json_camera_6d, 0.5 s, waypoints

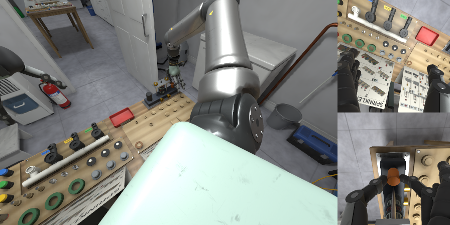R 27 -205 858, 0 62 79, 66 60 -46, 21, tips 0 -21 145, 23 85 142, 0 18 147, -23 84 142. L -388 -39 356, 0 62 79, 54 -66 52, 126, tips 0 76 145, 23 -74 147, 0 -74 147, -23 -74 147. Camera 620, 0 -62 -79
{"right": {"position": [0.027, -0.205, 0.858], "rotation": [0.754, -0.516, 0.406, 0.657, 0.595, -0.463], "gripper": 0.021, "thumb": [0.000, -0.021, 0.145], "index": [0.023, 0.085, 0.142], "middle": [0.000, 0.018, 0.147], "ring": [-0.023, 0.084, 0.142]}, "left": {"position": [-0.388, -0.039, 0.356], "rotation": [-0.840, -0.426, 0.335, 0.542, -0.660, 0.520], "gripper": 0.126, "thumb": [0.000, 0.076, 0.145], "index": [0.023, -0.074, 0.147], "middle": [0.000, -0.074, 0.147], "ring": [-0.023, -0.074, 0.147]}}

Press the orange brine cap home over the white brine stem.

{"right": {"position": [0.027, -0.202, 0.861], "rotation": [0.754, -0.516, 0.406, 0.657, 0.595, -0.464], "gripper": 0.005, "thumb": [0.000, -0.017, 0.144], "index": [0.023, 0.085, 0.142], "middle": [0.000, 0.011, 0.144], "ring": [-0.023, 0.085, 0.141]}, "left": {"position": [-0.388, -0.039, 0.356], "rotation": [-0.840, -0.427, 0.335, 0.542, -0.659, 0.521], "gripper": 0.126, "thumb": [0.000, 0.076, 0.145], "index": [0.023, -0.074, 0.147], "middle": [0.000, -0.074, 0.147], "ring": [-0.023, -0.074, 0.147]}}
